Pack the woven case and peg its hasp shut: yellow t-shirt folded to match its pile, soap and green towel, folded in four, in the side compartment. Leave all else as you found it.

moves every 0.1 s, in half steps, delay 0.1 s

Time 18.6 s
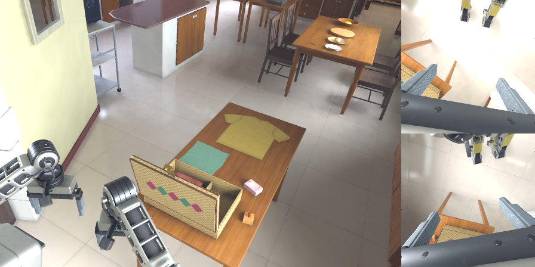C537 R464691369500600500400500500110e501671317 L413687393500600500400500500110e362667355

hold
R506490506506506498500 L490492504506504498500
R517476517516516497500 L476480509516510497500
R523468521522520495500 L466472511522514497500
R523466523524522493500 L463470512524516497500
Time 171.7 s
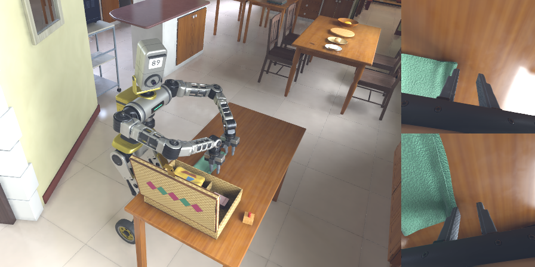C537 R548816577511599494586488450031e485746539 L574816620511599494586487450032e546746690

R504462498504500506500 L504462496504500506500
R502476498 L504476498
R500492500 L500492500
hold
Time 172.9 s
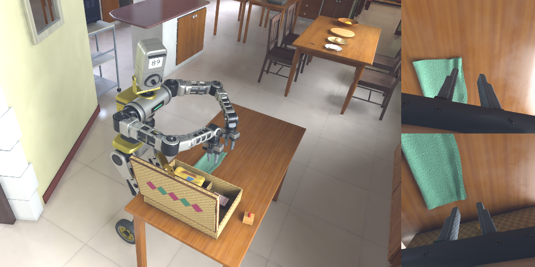C537 R542796578507600496586492450031e484736534 L571804621505600497566494425036e547740691

R478452505500502504500 L486482507502532502503
R478452505 L486482507502532502500
R474454505502500502500 L488484507502532502494
R456468496 L486494507502534502500
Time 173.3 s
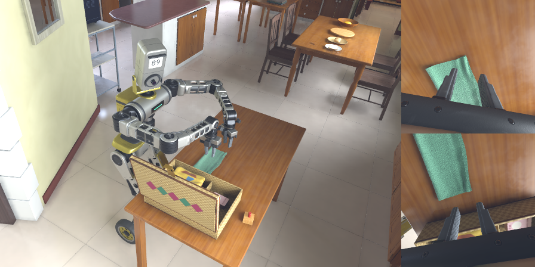C537 R537785579505600497586494449031e482730532 L568800623503600498546496411039e546738693

R437484485502500502500 L484502507502534500500
R427490481 L484506505502534500500
R425490483502500504500 L484508507502536500500
R425490481 L484508507502536502500
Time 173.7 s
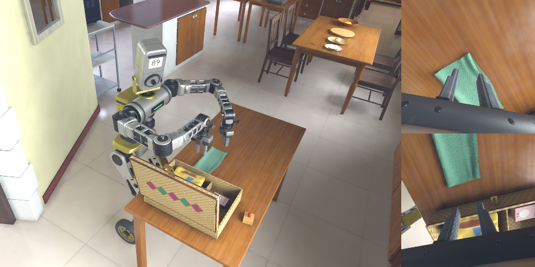C537 R523781577504600498586495450031e476728524 L565801624503600498521498402033e545738695

R427490477 L484508507502536502500e498494508
R429490477 L484506505502536500500
R429492477502500504500 L484506505502536500500
R429492479 L486506507502536502500
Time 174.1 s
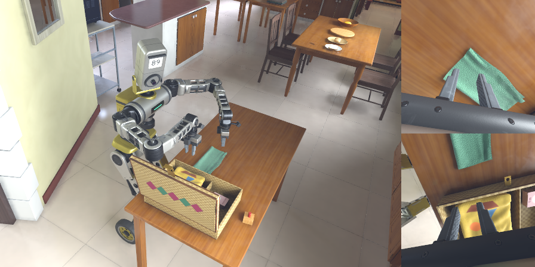C537 R507779572503600499586496450031e466727514 L561802626502600499494499400033e545737696

R429492479 L486506507500536502500
R429490481500500502500 L484506507500534500500
R429490481500500504500 L484508507502534500500
R427492479502500504500e443488476 L482506505502536502500
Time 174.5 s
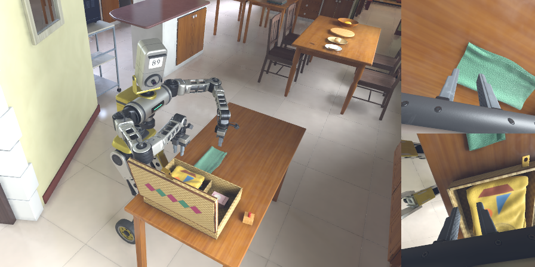C537 R492777568502600499586498450031e455726507 L558804628501600500467500405033e544738698

R433494479e441494475 L484506505500534502500
R458496488e463500484 L490502504500520500500
R484498495
hold
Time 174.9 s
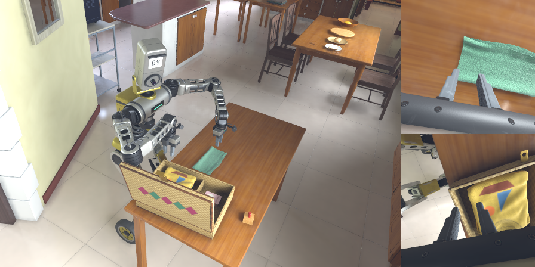C537 R480776565501600500586499450031e444725502 L555805629500600500450500414033e544738699

L500500500500500500500
hold
hold
L500500498
hold
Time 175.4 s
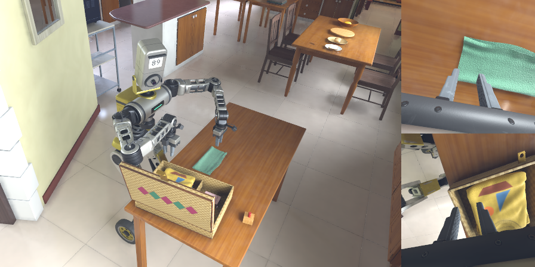C537 R480776565500600500586500450031e444725502 L555805629500600500450500414033e544738699

hold
R506500510
R513500521
R515498525
R511498526
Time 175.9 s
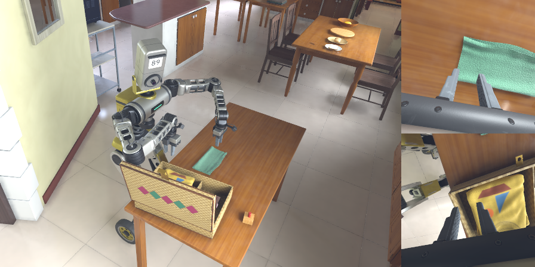C537 R482776567500600500586500450031e447725504 L555805628500600500450500414033e544738699

R503498528
R495498528
R491498528
R491498526
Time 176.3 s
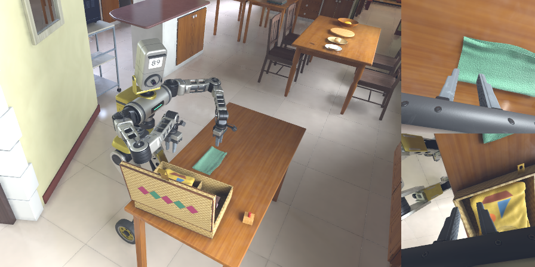C537 R483775573500600500586500450031e454724507 L555805628500600500450500414033e544738699

R493498516
hold
hold
hold
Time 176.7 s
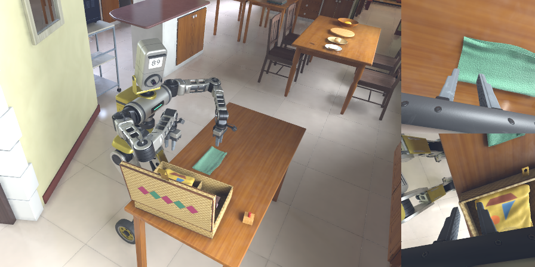C537 R481775576500600500586500450031e457723508 L555805628500600500450500414033e544738699

Re496480502
Re492454506
Re488436509
R500500502e485430511
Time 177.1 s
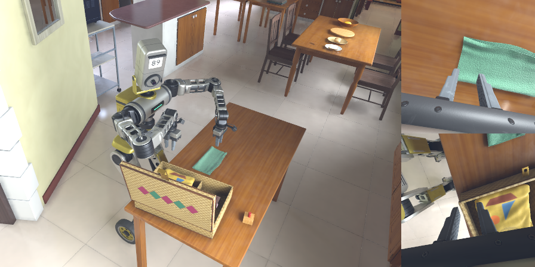C537 R481775576500600500586500450031e456719509 L555805628500600500450500414033e544738699

Re485430517
R500500500e485432519
Re483432523
Re485434529
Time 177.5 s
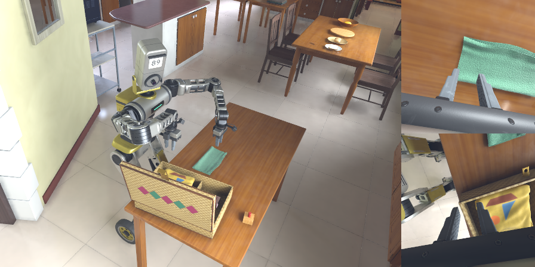C537 R481775576500600500586500450031e453704512 L555805628500600500450500414033e544738699

Re485436533
Re484436537
Re484440541
Re486444545
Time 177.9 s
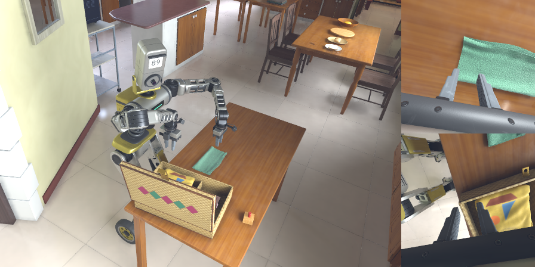C537 R481775576500600500586500450031e450689519 L555805628500600500450500414033e544738699

Re489462534
hold
hold
hold
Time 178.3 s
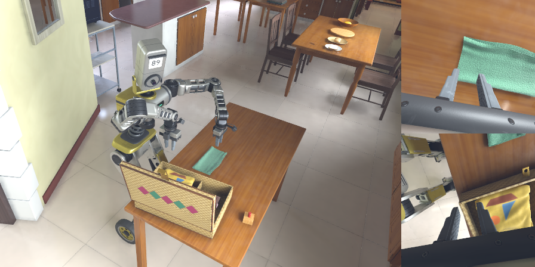C537 R481775576500600500586500450031e447681526 L555805628500600500450500414033e544738699

L500524502
L498550502
L498560502
L498556502
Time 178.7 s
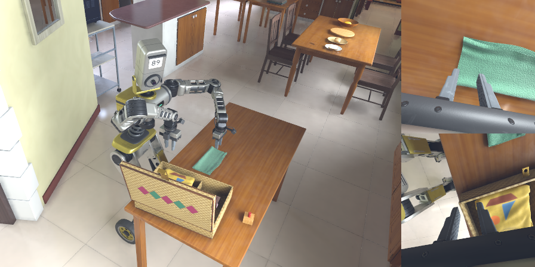C537 R481775576500600500586500450031e447681526 L555812629500600500450500414033e544740698

L500540502
L502524500
L500516500
L500514500
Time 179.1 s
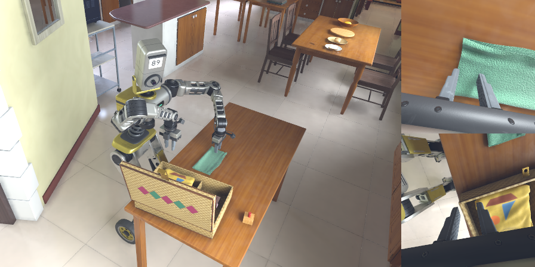C537 R481775576500600500586500450031e447681526 L555819629500600500450500414033e544744697

L500514500e502496496
L500514500e502498496
hold
hold
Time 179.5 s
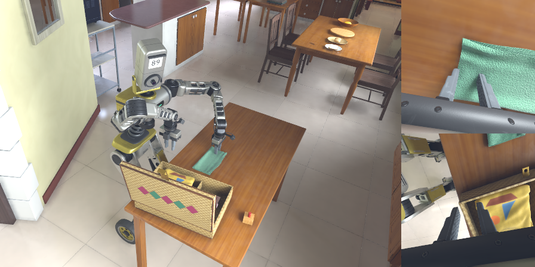C537 R481775576500600500586500450031e447681526 L555821629500600500450500414033e544744696

hold
L500508500500500500497
hold
L500506500500500502497
hold
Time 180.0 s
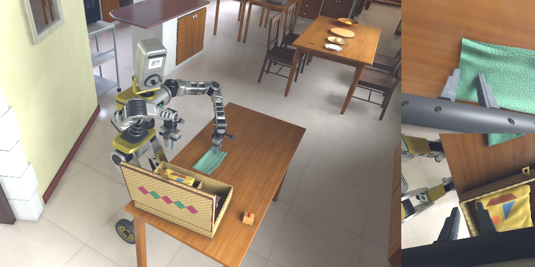C537 R481775576500600500586500450031e447681526 L555821629501600500450501414029e544744696

L500508500500500500497
hold
L498506502500500500497
hold
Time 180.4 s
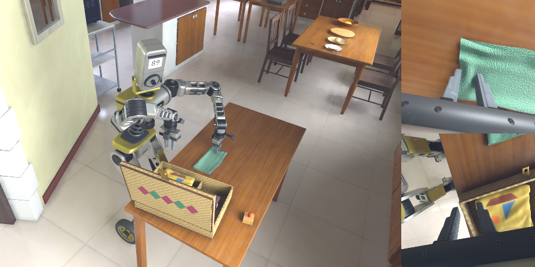C537 R481775576500600500586500450031e447681526 L555821629501600501450501414024e544744696

L498508502500500502497
hold
L498508500500500502497
hold
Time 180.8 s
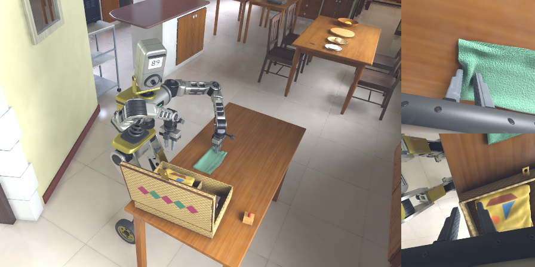C537 R481775576500600500586500450031e447681526 L555821629500600500450501414018e544744696

L498508500500500500497
hold
L498508502500500502497
hold
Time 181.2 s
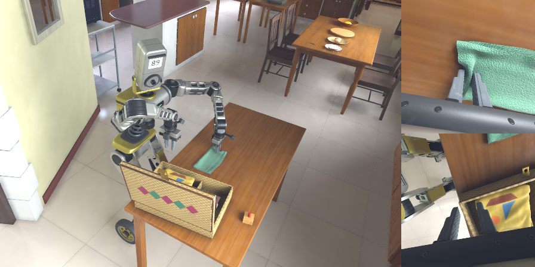C537 R481775576500600500586500450031e447681526 L555821629501600500450501414013e544744696

L498508502500500502497
hold
L498508500500500500497
hold
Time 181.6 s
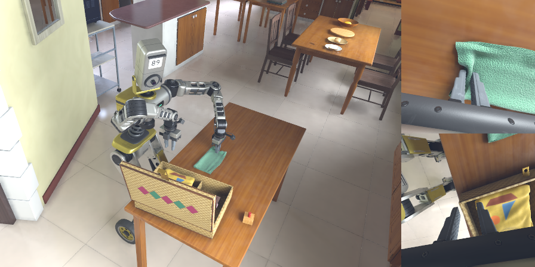C537 R481775576500600500586500450031e447681526 L555821629500600500450501414008e544744696

hold
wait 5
L498496502500500502497
L498486500500500502504
L498478494500500500504
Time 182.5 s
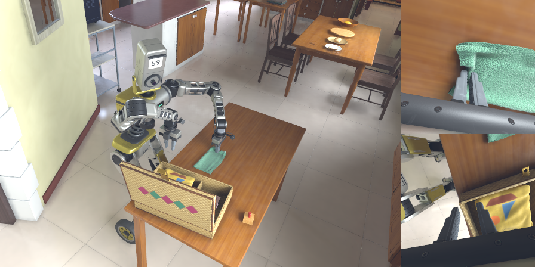C537 R481775576500600500586500450031e447681526 L555821629500600501450500414007e544744697

L495474488502500498500
L491470484504500498500
L489466479504500498500
L485462475504502498500
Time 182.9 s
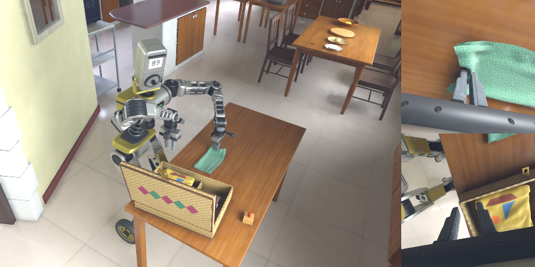C537 R481775576500600500586500450031e447681526 L554815626501600502450502414006e545742695

L483462475506500496500
L483462473506500496500
L483464471506500496500
L483466469506500496500
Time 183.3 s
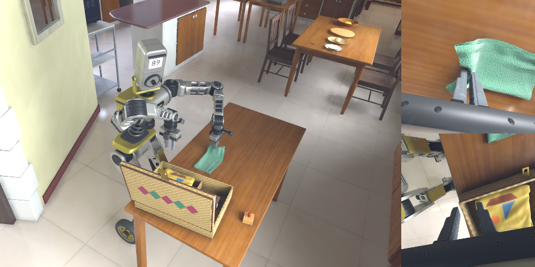C537 R481775576500600500586500450031e447681526 L550806621504600506449507414006e547740689

L481472467506500496500
L481478467506500496500
L479486467506500498500
L481496465506500496500
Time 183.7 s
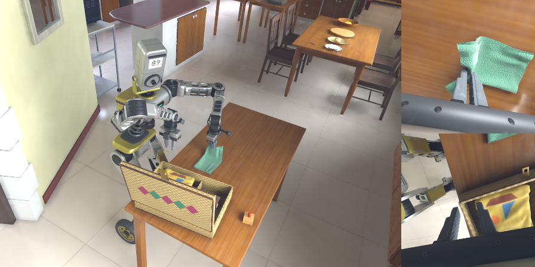C537 R481775576500600500586500450031e447681526 L546801614507599511450513414006e549738680

L482506463506500496500
L481514465508500496500
L481522467506500496500e500502448
L483528469506500496500e498504452
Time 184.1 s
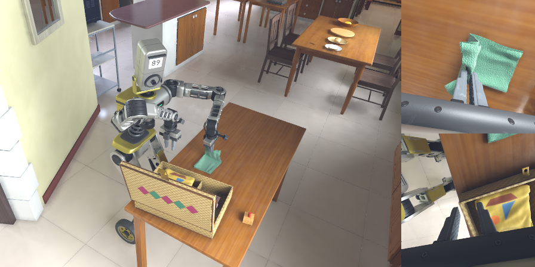C537 R481775576500600500586500450031e447681526 L542802606509598516450519415006e550738669

L485532469506500496500e494518450
L485536471504500496500e494520458
L483536473504500496500e492522460
L485534477504500496500e492518464
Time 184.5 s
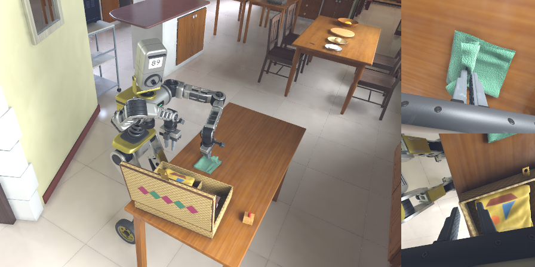C537 R481775576500600500586500450031e448681526 L538810600512597520451524416006e549741658

L487532479504500498500
L489526481
L491520486502500498500
L494510492
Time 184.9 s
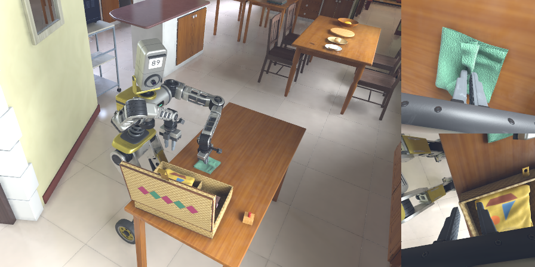C537 R481775576500600500586500450031e447681526 L536816595513596523452527417006e547745651

hold
L500500500
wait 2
L498500496
L496500492
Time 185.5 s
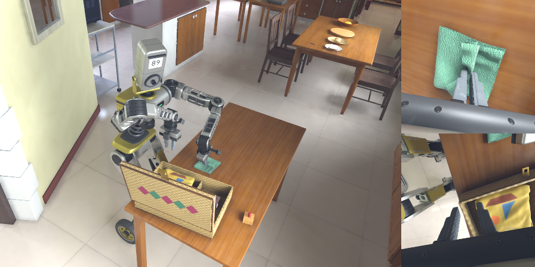C537 R481775576500600500586500450031e447681526 L535817595514596524452527417006e546746649

hold
hold
L500500500
hold
L500500500500500500527
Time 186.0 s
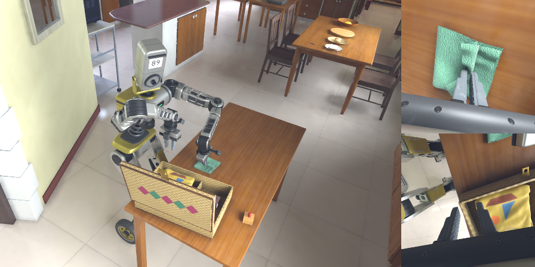C537 R481775576500600500586500450031e447681526 L535817594514596524452527417006e546746648

L498498498
L496496496498500502500
L496494494494500504500
L496494494492500504500
